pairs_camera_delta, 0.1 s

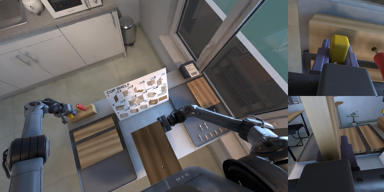R 32 205 730, -91 38 -14, -40 -87 28, 20. L -507 126 872, 2 35 94, 92 -38 12, 26. Base. Camera 963, 0 -33 -94

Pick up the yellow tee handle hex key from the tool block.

R: position x=+0 y=+0 z=+0 rotation rx=-0.1 ry=+0.3 rz=+0.1 grip=-20 | L: grip=-26
